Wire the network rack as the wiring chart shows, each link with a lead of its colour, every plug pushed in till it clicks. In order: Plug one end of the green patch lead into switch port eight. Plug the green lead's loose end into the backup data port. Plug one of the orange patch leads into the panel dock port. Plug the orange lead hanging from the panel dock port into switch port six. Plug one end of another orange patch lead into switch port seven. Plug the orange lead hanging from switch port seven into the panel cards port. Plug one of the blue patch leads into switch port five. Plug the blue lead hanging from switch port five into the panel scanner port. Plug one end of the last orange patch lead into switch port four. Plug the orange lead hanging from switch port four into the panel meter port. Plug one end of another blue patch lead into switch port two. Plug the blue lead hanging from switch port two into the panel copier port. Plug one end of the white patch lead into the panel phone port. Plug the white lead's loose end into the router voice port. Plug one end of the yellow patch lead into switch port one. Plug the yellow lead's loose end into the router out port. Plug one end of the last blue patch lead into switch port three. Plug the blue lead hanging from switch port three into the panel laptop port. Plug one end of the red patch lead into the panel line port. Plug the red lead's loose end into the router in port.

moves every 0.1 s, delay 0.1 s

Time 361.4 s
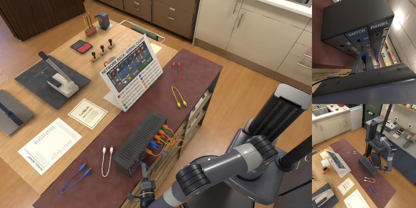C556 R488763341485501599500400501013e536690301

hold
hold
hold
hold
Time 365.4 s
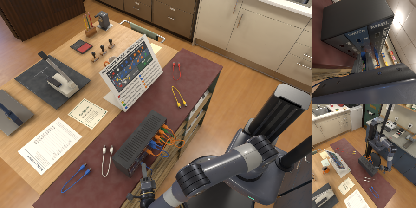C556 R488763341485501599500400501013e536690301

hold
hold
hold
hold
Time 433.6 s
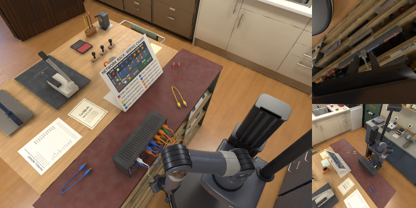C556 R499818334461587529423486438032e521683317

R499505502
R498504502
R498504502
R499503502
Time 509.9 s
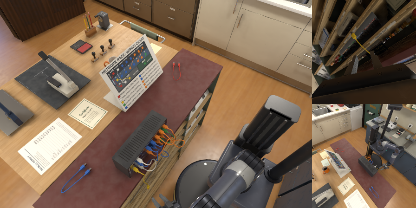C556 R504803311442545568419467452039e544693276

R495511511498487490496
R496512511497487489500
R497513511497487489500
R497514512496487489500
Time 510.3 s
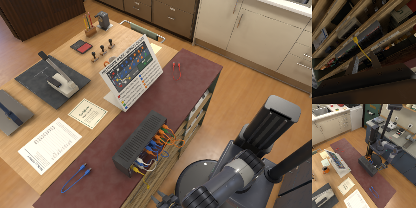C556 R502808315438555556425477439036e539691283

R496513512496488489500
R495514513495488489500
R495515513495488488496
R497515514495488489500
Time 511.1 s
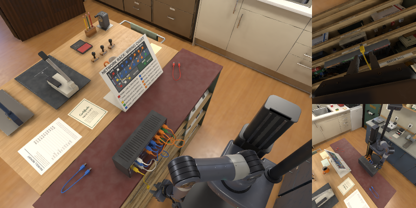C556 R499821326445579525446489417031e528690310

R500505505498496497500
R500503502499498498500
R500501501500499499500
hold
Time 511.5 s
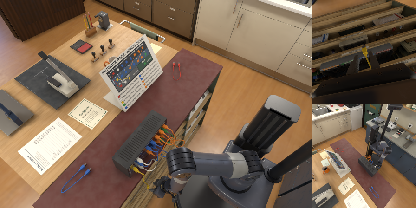C556 R498823328448584519452490413031e526690317

R501499500
hold
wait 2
R500500499
hold
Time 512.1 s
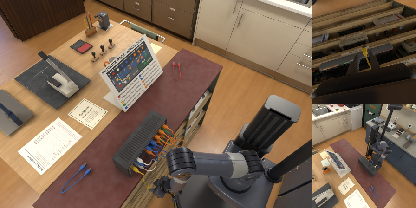C556 R498823328448584519452490413031e526690317

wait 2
R500500501
R499502501
R497504501500499501500
R497505501
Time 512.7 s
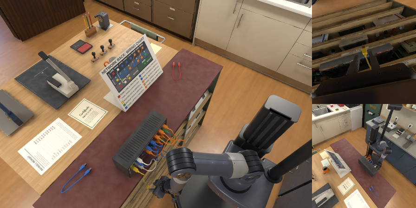C556 R498824328448584519452490413031e526690317

R497504502
R497504501500499501500
R497504501
R497504501
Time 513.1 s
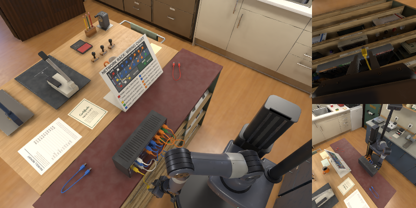C556 R497826329447583518453489412031e524693318

R497504501500499500500
R498504501
R498503502
R498503502
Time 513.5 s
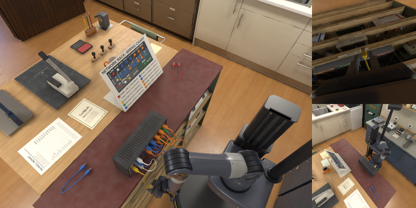C556 R495828329447583518454489412031e523695318

R498504501500500501500
R497504501
R497504502
R497504502
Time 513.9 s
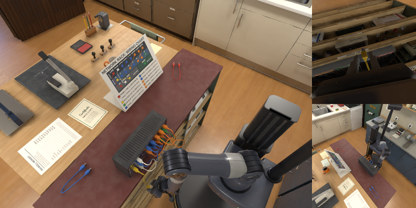C556 R494830330446582517454489412031e522697319

R497504501
R497504500
R498503500
R499502500
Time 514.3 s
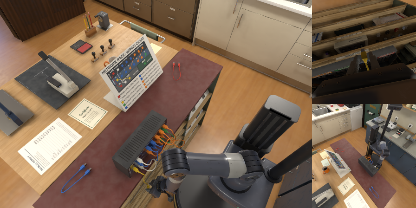C556 R492832330446582518454489412031e522699320

hold
hold
R500499500500499500469
hold
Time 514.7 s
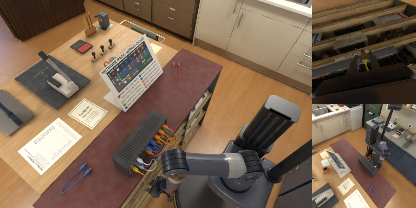C556 R492832330446582517455489412031e521700320

hold
hold
hold
hold
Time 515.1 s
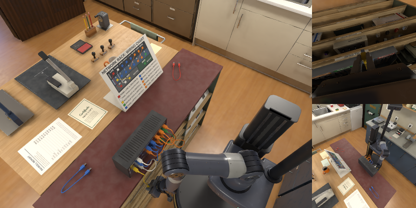C556 R492832330446582517455489411015e521700320

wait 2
R502498499
R504495497
R506492496
R509489495
R512487494499502500500
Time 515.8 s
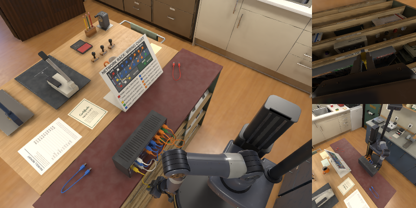C556 R493831329446582517455489411015e522698319

R512486493498503500500
R512486495497506501500
R511487498496509502500
R510488500494512503500
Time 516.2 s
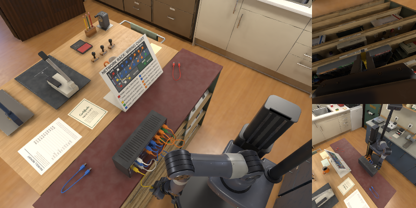C556 R498825327446583517451486414015e525692316

R510489501493514503500
R510490501492515503500
R509490500492515503500
R509490500492515503500
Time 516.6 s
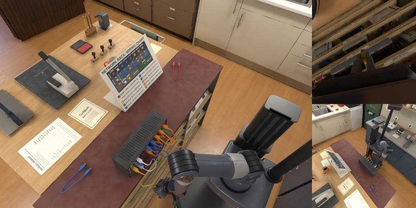C556 R502820327447582520436476427015e528688314

R510489501492515504500
R511490502493515504500
R511490502493515504500
R511490502492515504500
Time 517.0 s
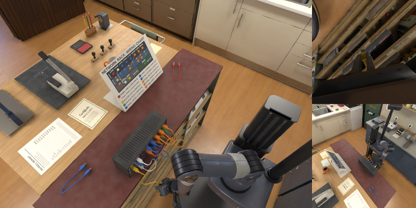C556 R507816327447582522423464447015e531684312

R510490502492515504500
R510490500493515504500
R510490499493515504500
R511490500493515504500
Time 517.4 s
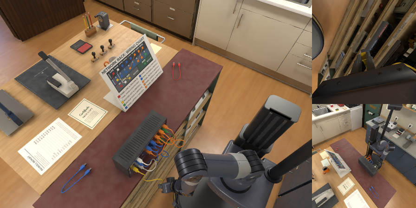C556 R511812327448581525416455470015e534680311

R510490501492515505500
R510491501492515505500
R509490501493514505500
R508489501493514506500
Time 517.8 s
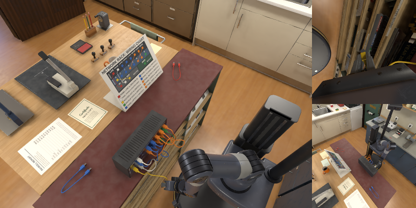C556 R515808327448581527415447495015e537676309

R505488501493514506500
R503488501492514506500
R501488501492514507500
R499487501493513508500
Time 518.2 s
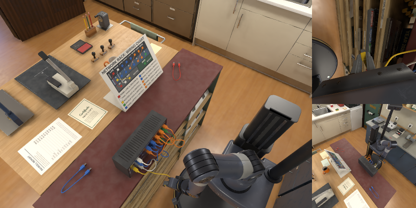C556 R518803328447580529422441520015e541672308

R500487502492514508500
R500487502492514508500
R500488501493512507500
R500492500495507504500
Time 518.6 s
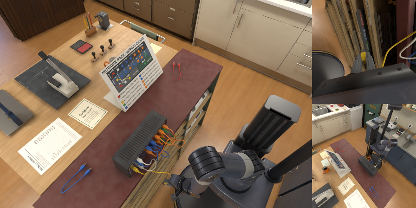C556 R518797328444577531436436542015e545668308

R500497501
hold
hold
R499494500496506504500
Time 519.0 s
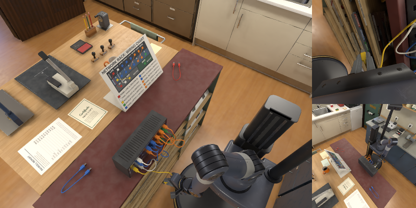C556 R517795329443576531441436549015e547666309

R499489500493512507500
R499487500491514508500
R499487501491513509500
R499487502491512509500
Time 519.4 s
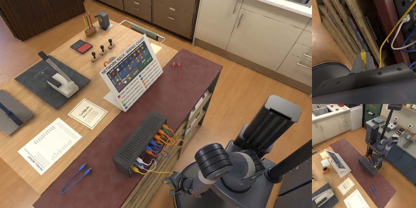C556 R517792328442574533454436562015e550663309

R499488501491512508500
R500488501492512508500
R500487501492512508500
R499487501491512508500
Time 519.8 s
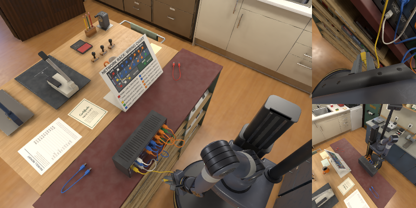C556 R517786329439571534474441577015e554660309

R499488501491512508500
R500489501491511508500
R501489501491511508500
R500489502491511508500
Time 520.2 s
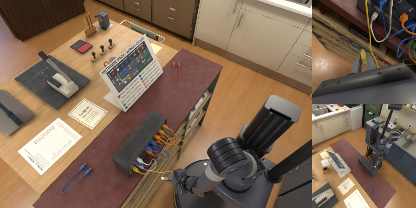C556 R516781329436568536495450587015e559657310

R499489502491512508500
R500489503490512509500
R500489503490512509500
R499489504491512508500
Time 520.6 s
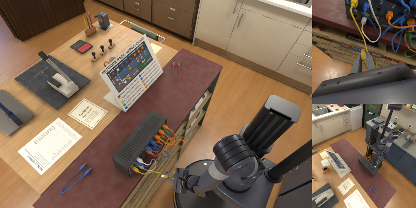C556 R516776330434566537516464592015e563654312

R497490504491512508500
R496494504491512508500
R494497505491512507500
R493499506491512507500
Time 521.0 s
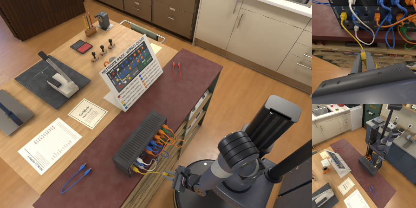C556 R515772332434563540536480591015e566652313

R492500506492512507500
R491501507493511506500
R489501508495508504500
R488501510497505503500
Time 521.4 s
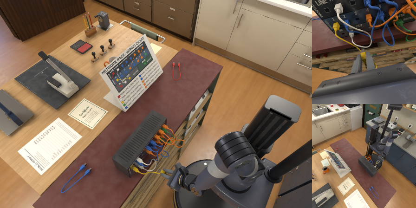C556 R512773334435562544553496585015e563653314

R487501511498503502500
R485501511
R485501510
R486500510
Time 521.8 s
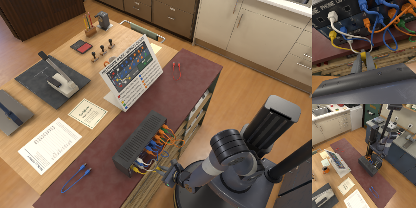C556 R506773339436562545558500582015e560654317

R490500509
R494500506
R497500503
hold
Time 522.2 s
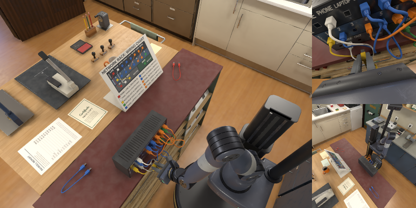C556 R501773342435561545558500582015e558655320

R500499500
hold
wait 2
R499501499
R498502499499499499500
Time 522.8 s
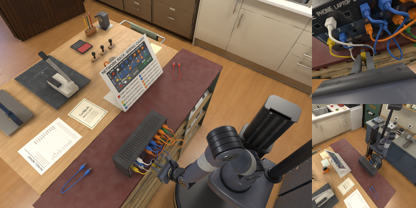C556 R501773342435561545558500582015e558655320

R497503498
R496503498499499499500
R496503498
R496502500500499499500
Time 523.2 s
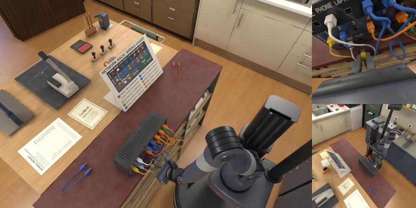C556 R499775342436563544557500582015e557656320

R496501502
R496500503
R496500503
R496500503
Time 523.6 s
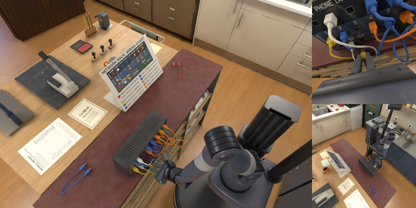C556 R497775342436563543556500583015e556656320

R496500503
R496500503
R496500503
R496500503
